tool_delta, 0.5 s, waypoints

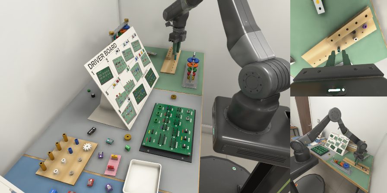R 194 507 1098, 0 100 0, 70 0 71, 22. Camera 1372, 0 62 79, 100 -1 0

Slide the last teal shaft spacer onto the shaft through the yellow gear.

R500501527
